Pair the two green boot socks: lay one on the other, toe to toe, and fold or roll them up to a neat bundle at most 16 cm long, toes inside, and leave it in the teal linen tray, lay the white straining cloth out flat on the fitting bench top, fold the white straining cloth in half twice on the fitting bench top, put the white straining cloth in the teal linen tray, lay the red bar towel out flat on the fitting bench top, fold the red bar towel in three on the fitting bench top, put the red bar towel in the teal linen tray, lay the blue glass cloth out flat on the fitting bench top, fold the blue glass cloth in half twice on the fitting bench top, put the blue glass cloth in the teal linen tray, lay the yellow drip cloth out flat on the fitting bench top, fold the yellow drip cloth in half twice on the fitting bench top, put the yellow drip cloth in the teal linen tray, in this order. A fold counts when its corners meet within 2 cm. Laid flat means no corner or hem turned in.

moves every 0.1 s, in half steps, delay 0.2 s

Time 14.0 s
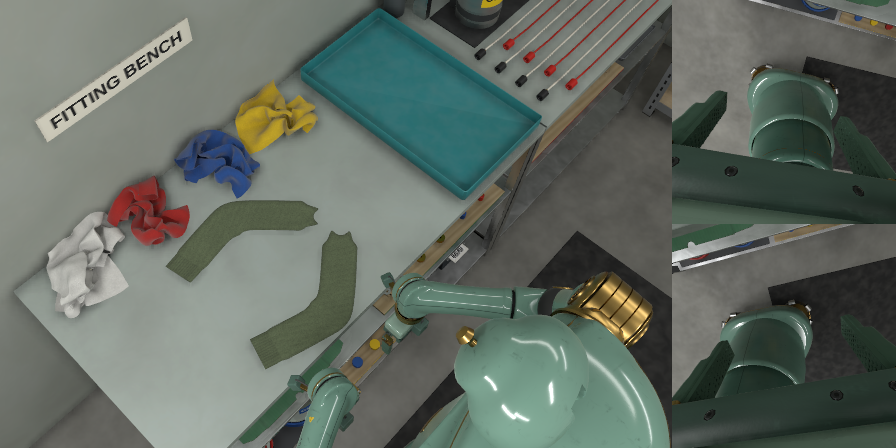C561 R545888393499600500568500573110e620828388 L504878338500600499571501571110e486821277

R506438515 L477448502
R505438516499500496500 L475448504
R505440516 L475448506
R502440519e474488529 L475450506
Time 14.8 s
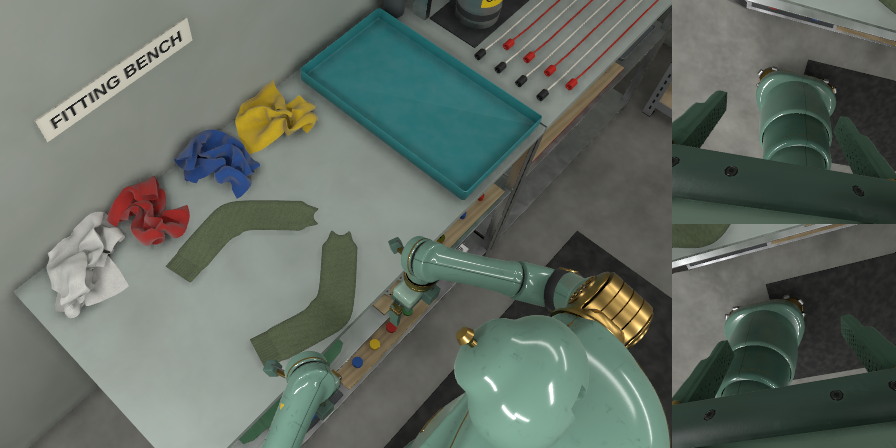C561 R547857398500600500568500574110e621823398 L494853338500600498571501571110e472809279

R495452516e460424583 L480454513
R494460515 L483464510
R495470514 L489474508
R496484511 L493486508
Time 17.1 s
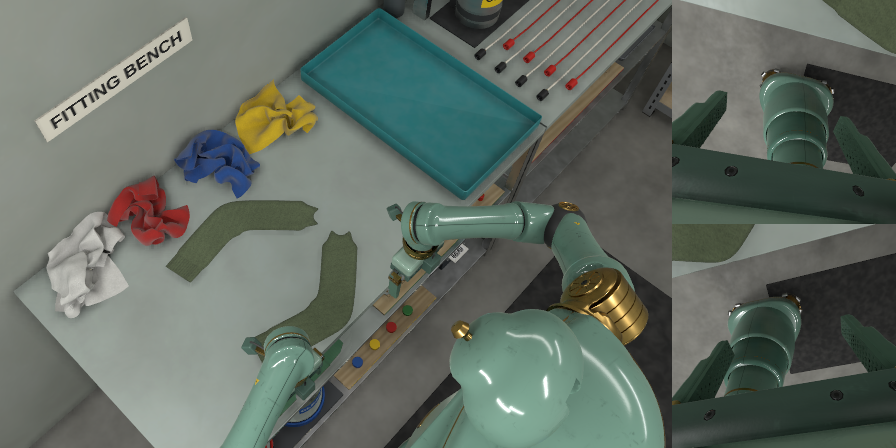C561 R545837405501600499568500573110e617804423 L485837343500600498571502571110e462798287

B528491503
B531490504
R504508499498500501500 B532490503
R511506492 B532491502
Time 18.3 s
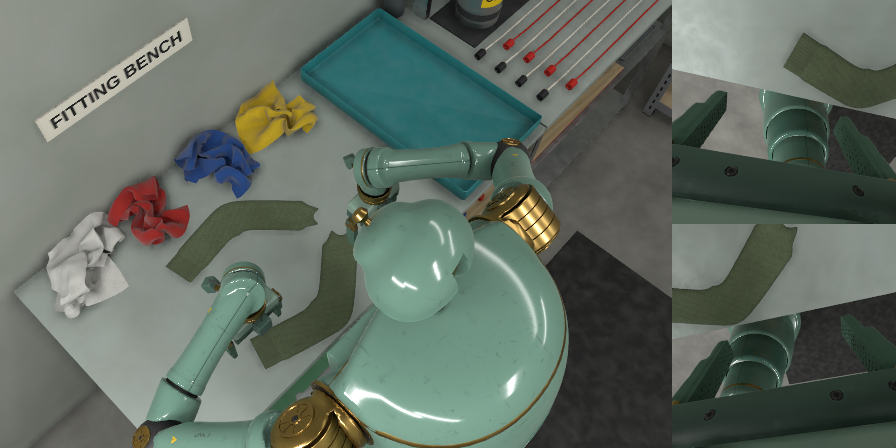C561 R524837436502600499567500574110e602803454 L465838373501600498570501571110e442797313

R508508501
L510496503
hold
hold
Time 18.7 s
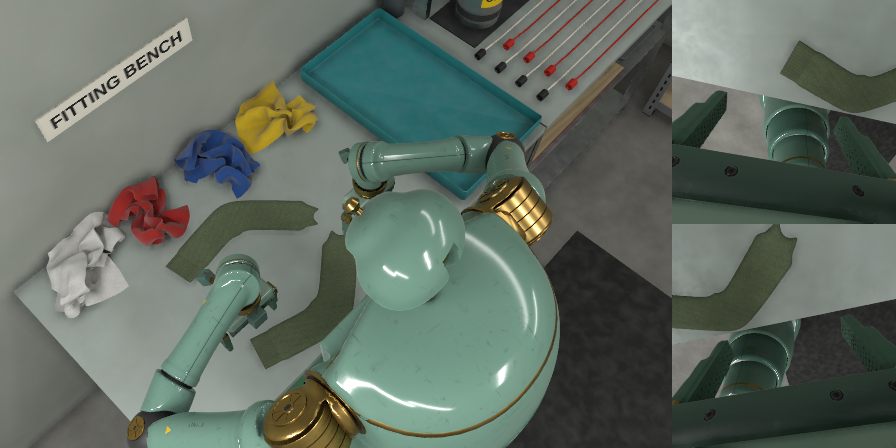C561 R522837439502600499567500574110e600802457 L463838376501600498570501571110e440797316

L509500506
hold
hold
hold
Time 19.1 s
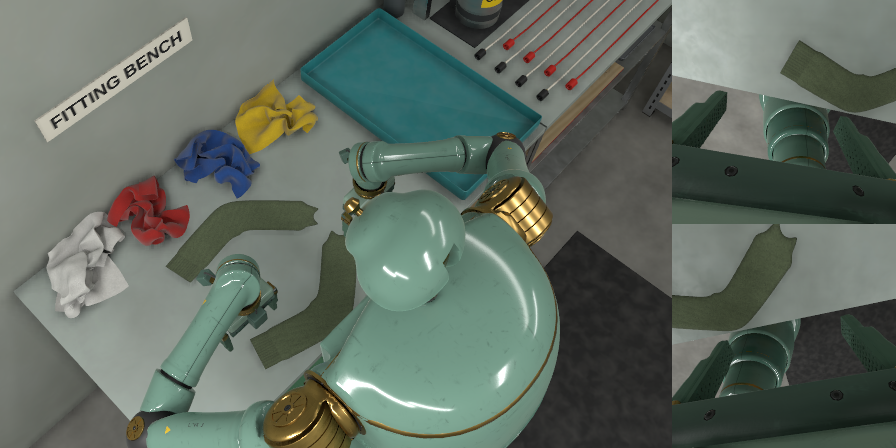C561 R523837438502600499567500574110e600802457 L463838376501600498570501571110e440797316

R506508501 L508498501
hold
R507508502e426500515 L508498504e493506458
R507508502e426500521 Le490508460
Re422502523 Le488510461
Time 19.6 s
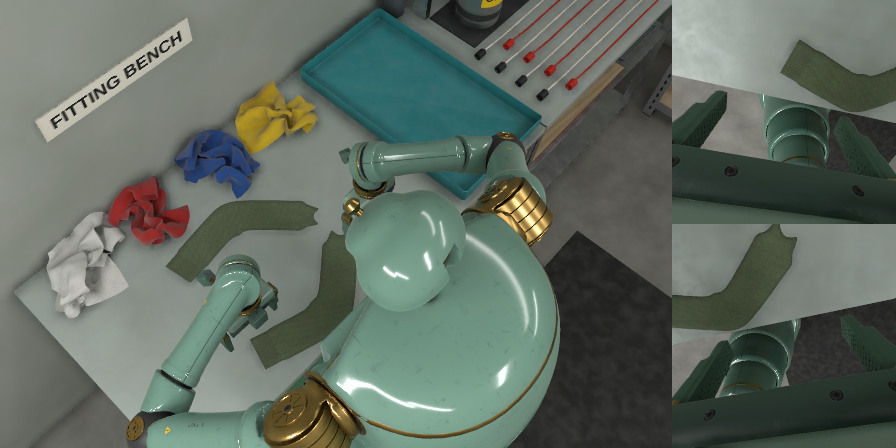C561 R523837438501600499567500574110e600802457 L463838376501600498570501571110e440797316

Re421502525 L508496504e486510461
R506506501e419504526 Le484512462
Re419504529 Le482514463
Re417502530 Le482516463
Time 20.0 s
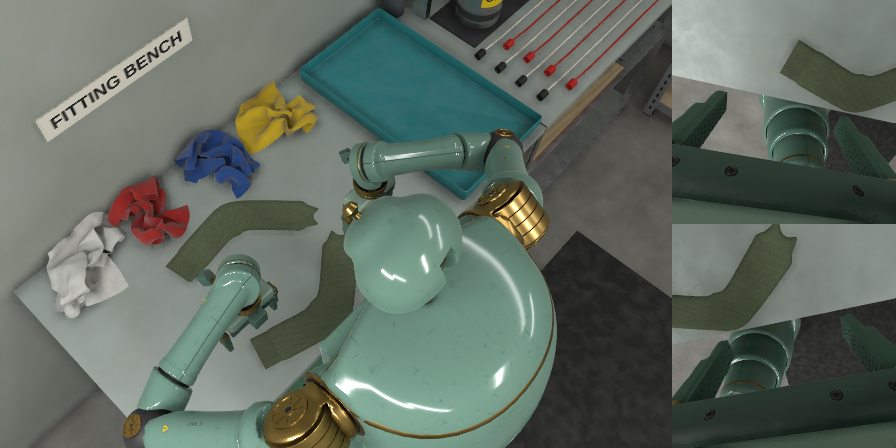C561 R523837438501600499567499574110e599803460 L463838376501600498570501571110e437798318

R505508504e416502531 Le480516463
Re414502532 Le478516464
R505506504e412502533 Le478520464
Re412500533 Le477520462
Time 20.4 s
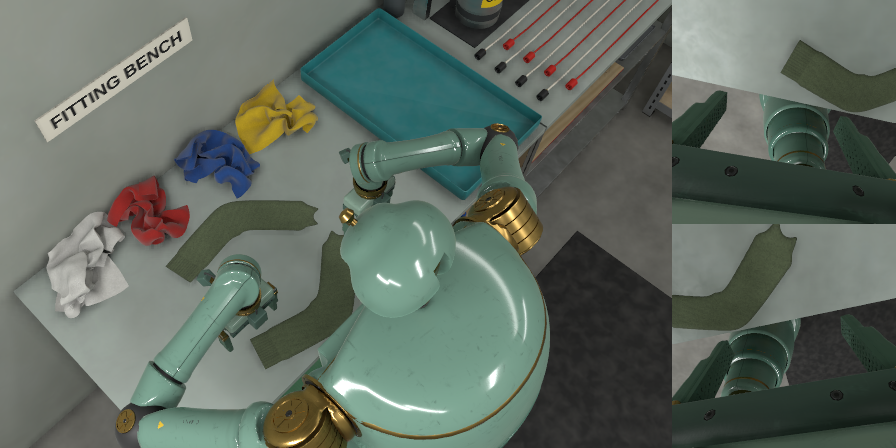C561 R523837438501600500567499574110e597804464 L463838376500600498570501571110e433798320

Re411500532 Le478520461
R504506502498500501500e410498530 Le480522460
R504506502e412498529 Le480524457
Re412496526 Le479524456
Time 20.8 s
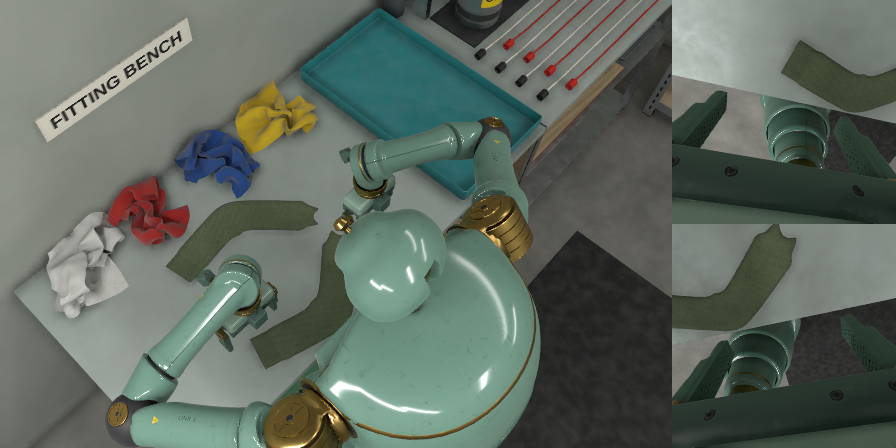C561 R523837438501600500568499574110e595806470 L463838376500600498570501571110e429799324

Re412496526 L508498507500500500500e481524454
Re411496525 Le481526454
Re411496525 L508500504e480528453
Re410496523 Le480530453
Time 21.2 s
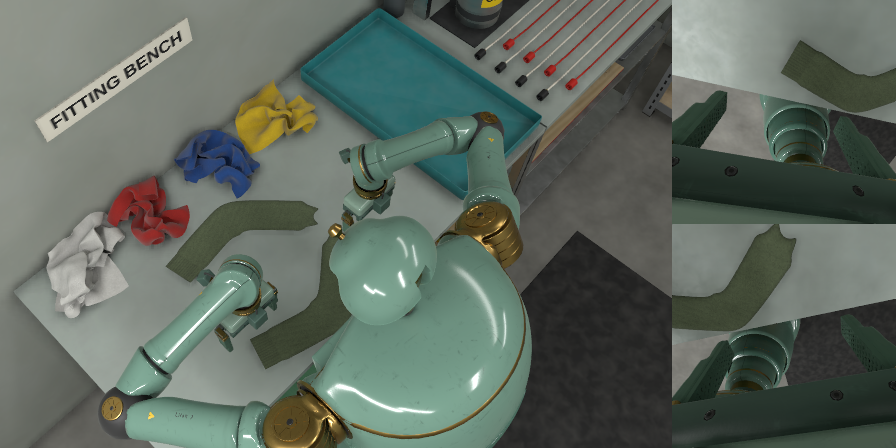C561 R523837438501600500567499574110e592807474 L463837376500600498570502571110e425799327

Re410496523 Le480530453
Re410496520 Le480530453
Re410496520 Le478532451
Re412494516 L508500507e481534449
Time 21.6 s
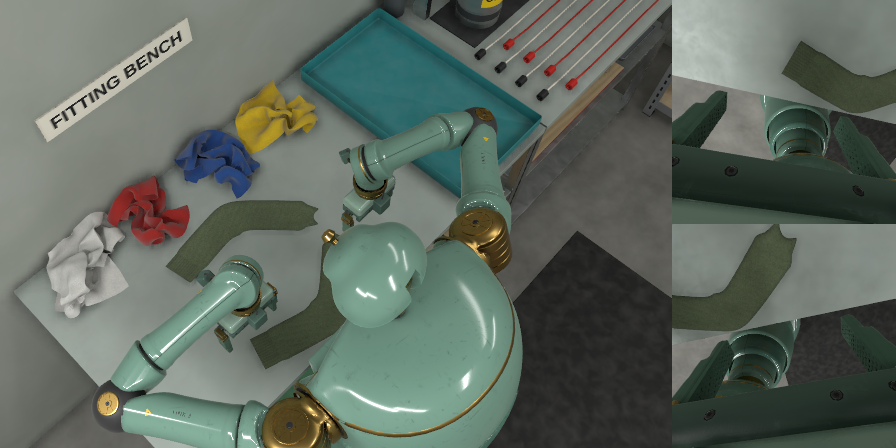C561 R523837438501600500567499574110e589808478 L463838375500600498570502571110e422800330

Re414492512 Le482534446
Re416492511 Le485534444
hold
Re419490506 L508502507e487534440
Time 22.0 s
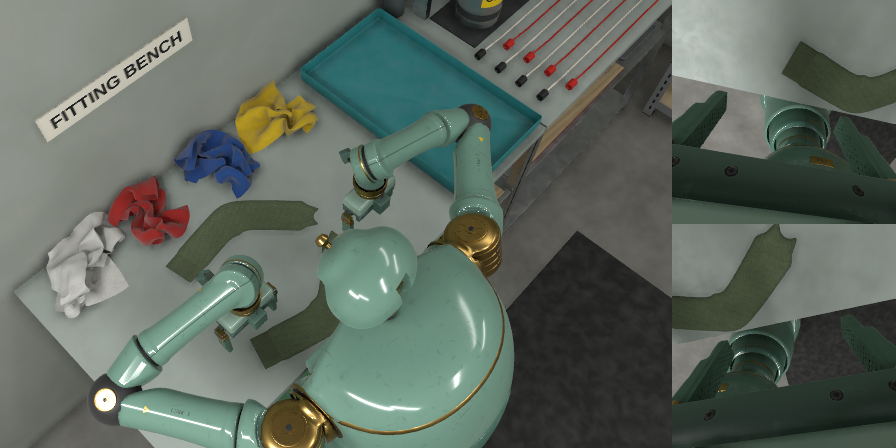C561 R523837438501600500567499574110e586809481 L463838375500600498570502571110e420800332

hold
hold
hold
hold
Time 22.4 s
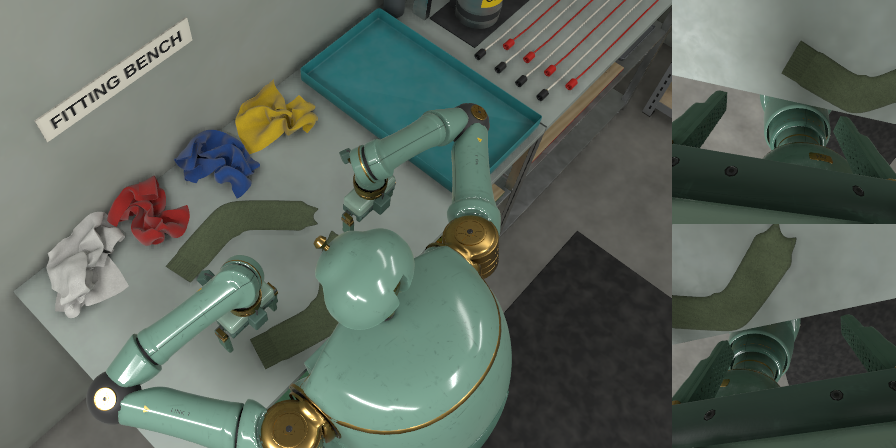C561 R523837438501600500567499574110e585809482 L463838375500600498570502571110e419800333

R502510503498494501500 L508504507499504498500
R499514506498488501493e422494503 L507510510499510498493
R497520510497480502500e427496503 L508514514502516499500e488538441
R497526512497474502494 L508518517502522499489e489534438
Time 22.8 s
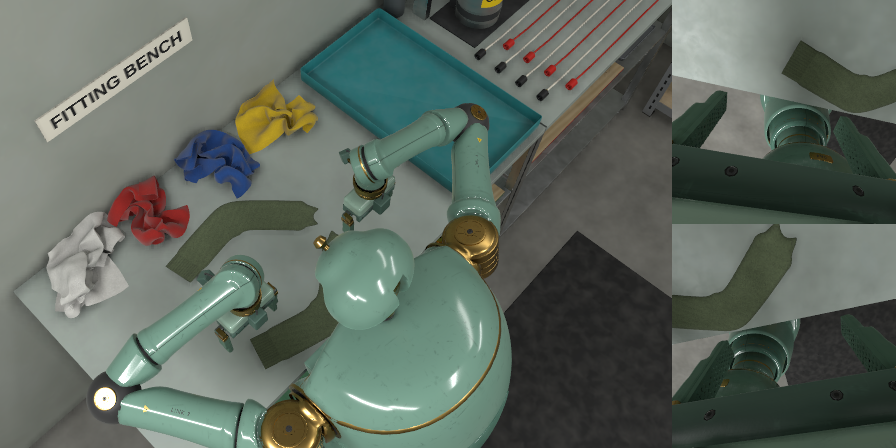C561 R523837438501600500566499575110e585810482 L463838375500600497571502571110e419800333

R492530513498470501500e426502501 L508522517502526499500e490538440
R490532513498468501495 L508524514500526500494
R491532514498466501500e424504502 L507526512500528500500
R491532514498466501494e427504503 L506526515502528499495e492558443
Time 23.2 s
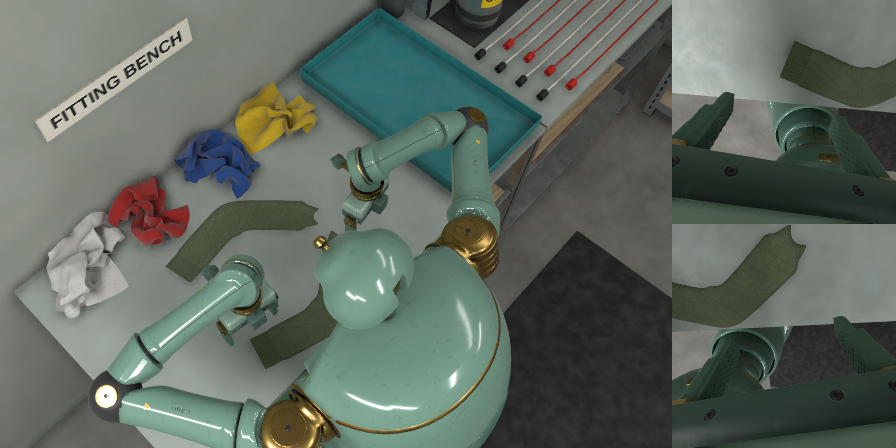C561 R521842440501600500552499586097e586812482 L463842378500600498581502559097e419802334

R492530516498466501500e428502501 L508528517502528499500
R492530513497468502494 L508526514502528499494
R492532513498468501500 L510526513499528498500
R492534513498466501494 L508524514500528500494
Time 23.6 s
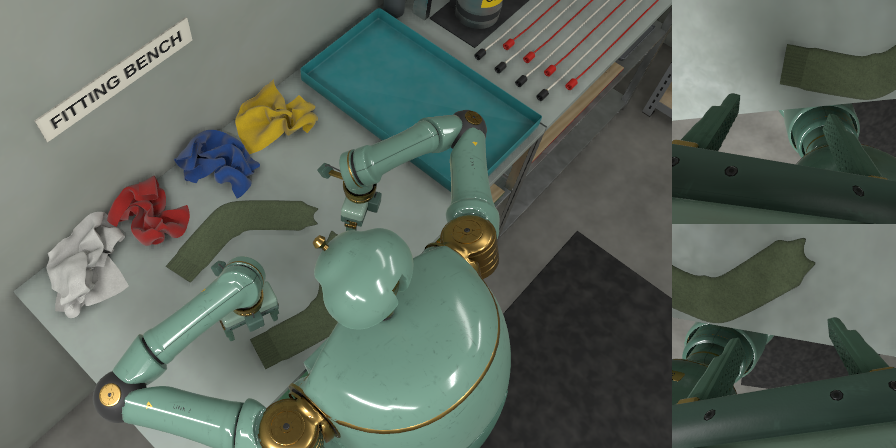C561 R518847442502600500528499596086e585815482 L463848380499600498591502541086e420808336

R491534512498466501500e427512500 L509524516502528499500
R492532509498466501494 L508524514502528499494
R491530512498466501500 L508526514500526500500
R491532512498466501494 L506528515500528500494
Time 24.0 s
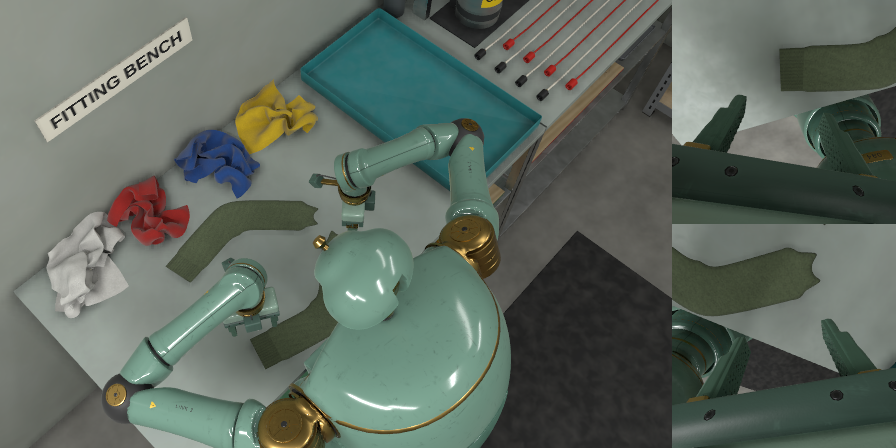C561 R515854444502600500503500600074e584821481 L463854382499600498598502521074e421815337

R491534512497468502500 L508526517499528498500
R491534512497466502495 L506526515502528499494e501550444
R491534514498466501500 L506524515502528499500
R491534514498468501494e428516494 L508524514500528500495
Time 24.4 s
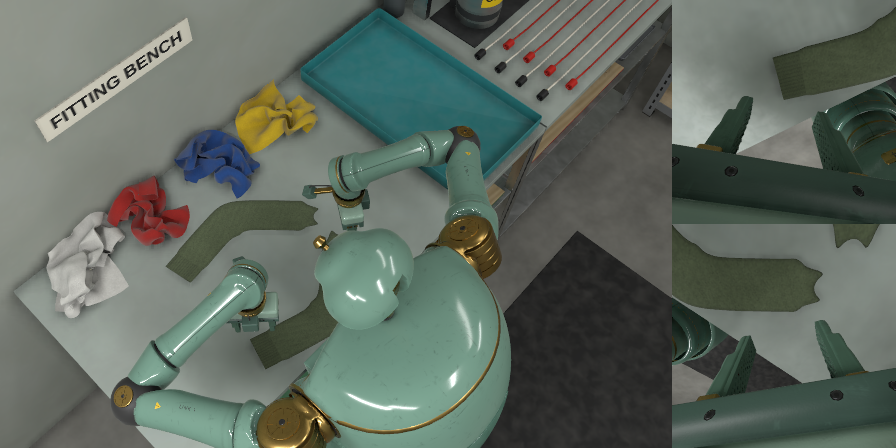C561 R513859446502600500478500597062e583827479 L463859384498600498600502500062e423822338

R490532513498468501500 L508524514500528500500
R491532512498466501494 L508526514502528499494e502542446
R491532512500466503500 L508524514502528499500
R492534513500466503494e434512492 L509524516500528500494
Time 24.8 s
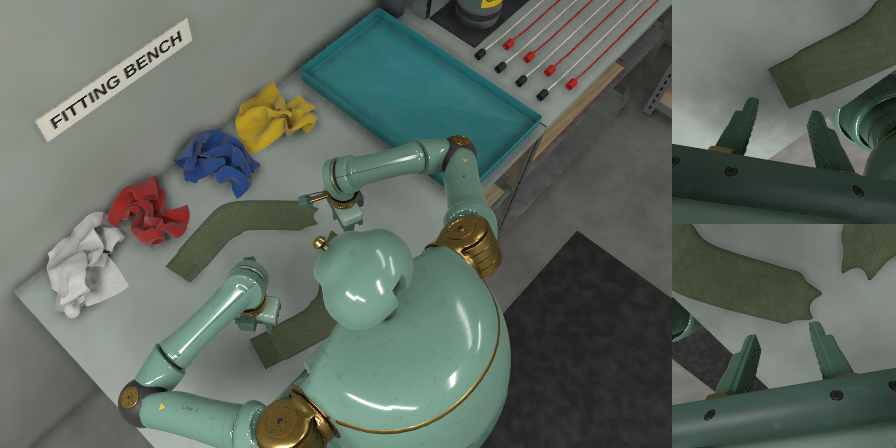C561 R510865448502600500454501589051e582833477 L462865387498600498598502479051e424828338

R492534513498466501500 L508526517500526500500
R491532514498468501496 L508526517499526498495
R491530512498470501500 L508524514500526497500
R494528509498474501497 L508520511502522499500e504534449
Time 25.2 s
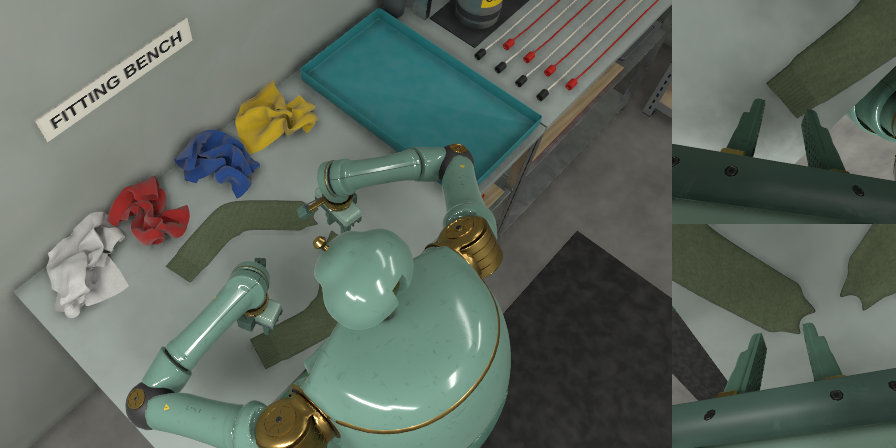C561 R508871451502600500432501574039e581838475 L463871389497600499591502459039e426834338

R498524507498478501500 L507516510501518502500
R499518506498484501500 L507510510500512500500
R501512504 L508506507500506500500
L508500504502502499503
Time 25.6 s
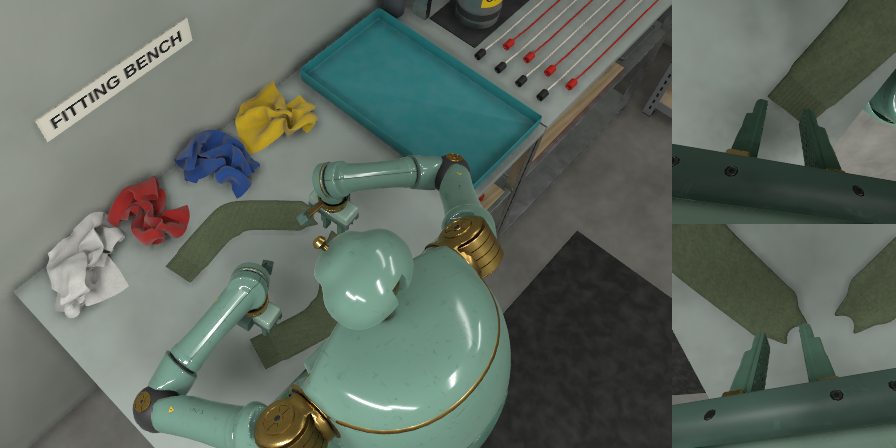C561 R506876453502600500419501558032e580843472 L462875391497600499583502444034e428838338

hold
L508498504500500500495
hold
hold
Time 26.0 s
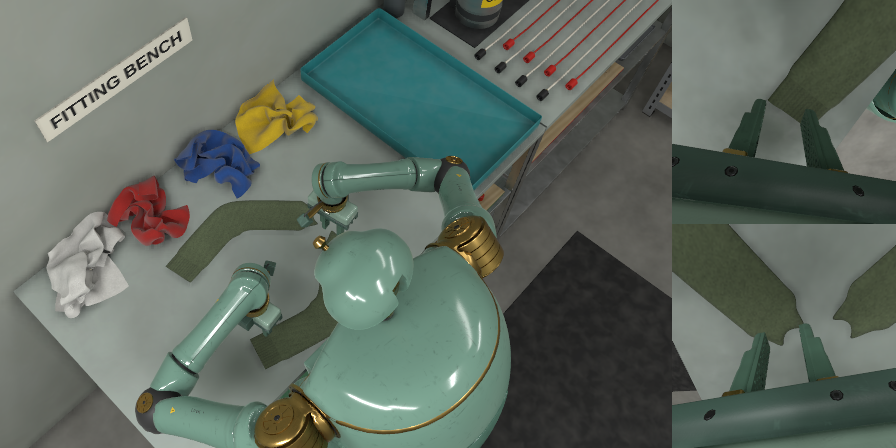C561 R505877453502600500417501556032e579844471 L463876391498600500581502442037e429839338

L507500502499500498505
hold
R504506502 L508498504
hold
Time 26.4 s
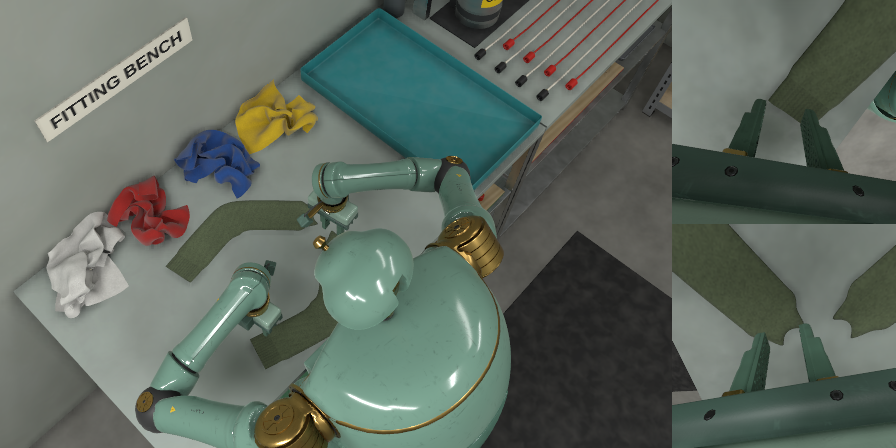C561 R505877453502600501417501556032e579844471 L463876392497600499581502441032e429839338

hold
L510498503
R507506500 L511496502
L511496502
hold
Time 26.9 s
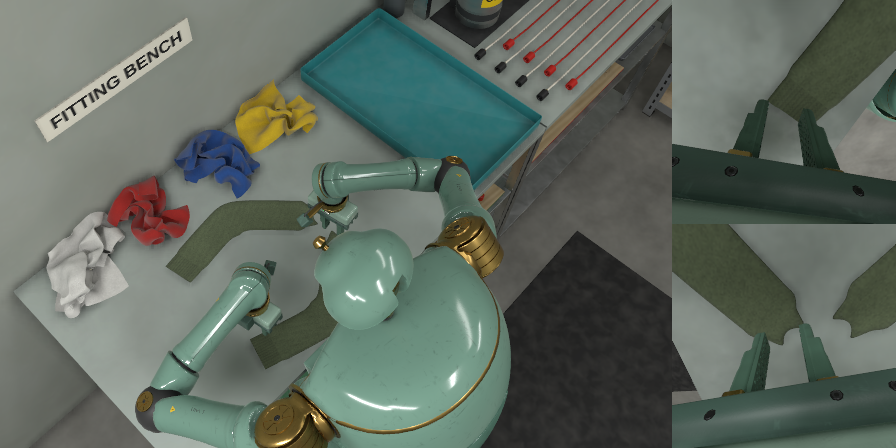C561 R505877453502600501417501556032e579844471 L463876392498600499581501441032e429839338

hold
R504508502 L507500502
R504516502 L510508500
R504524502500500503500 L512518499
R501536502 L513530498
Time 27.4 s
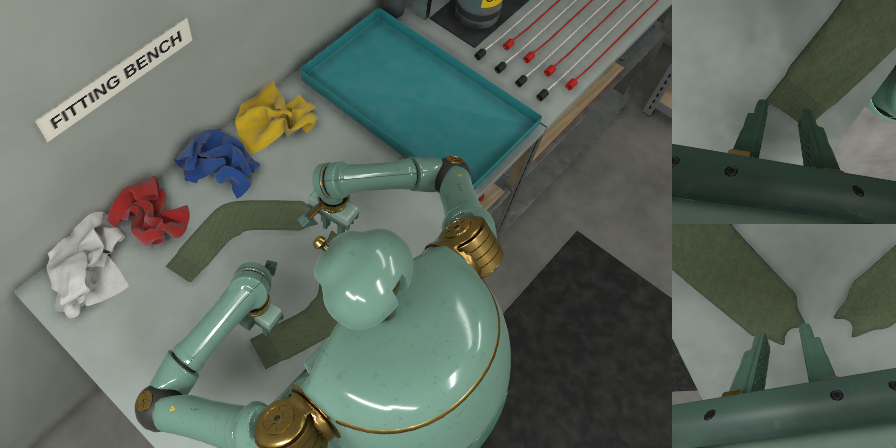C561 R506877453502600501417501556032e580844471 L463876391498600499581501441032e429838338

R501546502 L512538496502498499500
R500550503 L511542494
R498546501 L510542493e521552432
R501538502500500503500 L511534494
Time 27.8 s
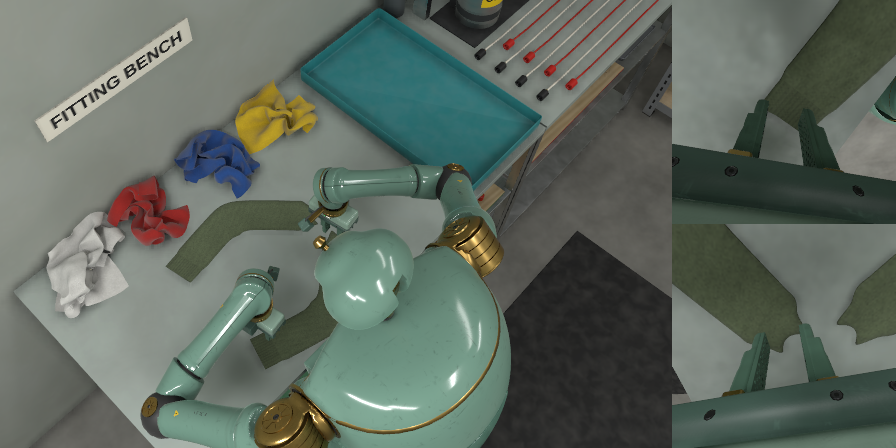C561 R505883453501600501417500556032e581849468 L464882390498600500581501442032e431844336

R503530500 L512522499
L511510502
R504510502
hold
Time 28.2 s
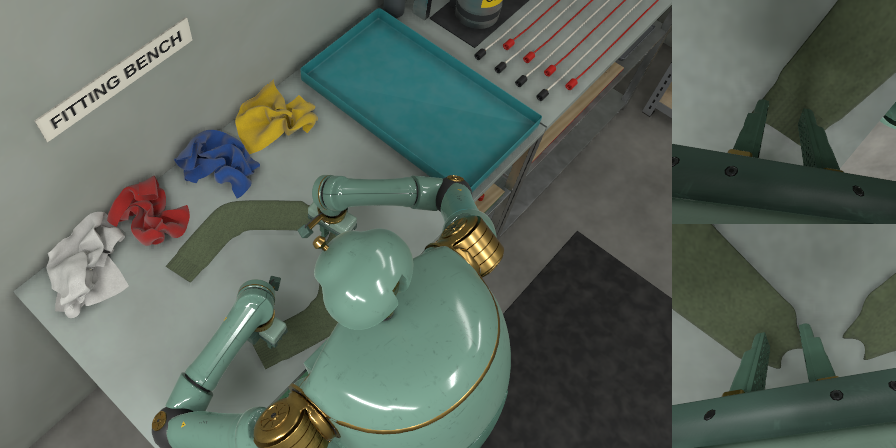C561 R505890453500600501417500556032e581854464 L465890389498600500581502442032e435851331

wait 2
R506508501 L507500502
R506512501 L507502502
L507504502
R503512500 L507504502
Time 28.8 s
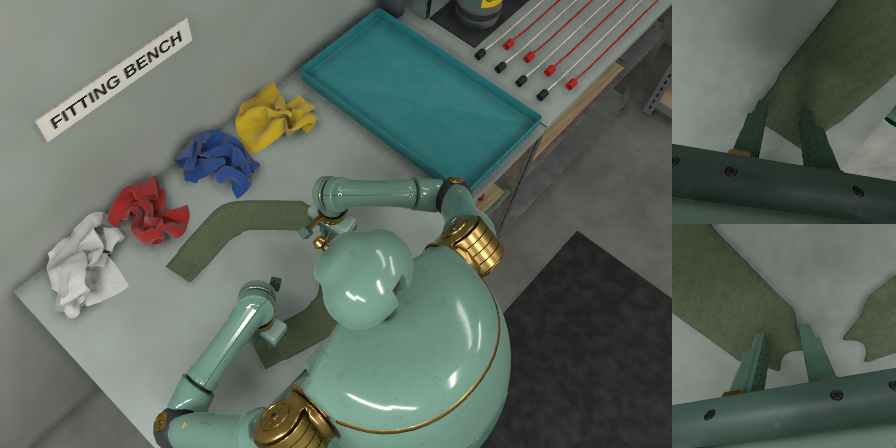C561 R505891453500600501417499556032e581855464 L465890389498600500581502442032e435852331

R503512500 L507504502
R503512500 L507504502
R506512501
R506512501 L508502501
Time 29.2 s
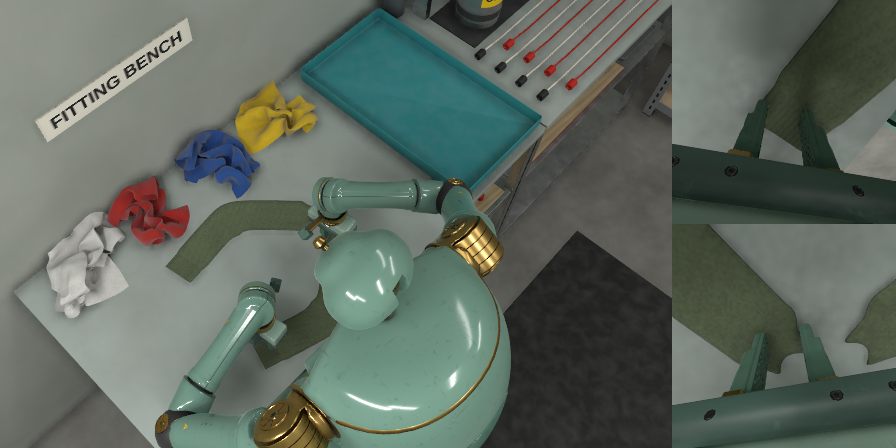C561 R505892453500600501417499556032e582856463 L465892389498600500581502442032e436853330

R504512502 L508504501
R503512500 L507506502
R504512499 L507504502
R506512501 L507502502
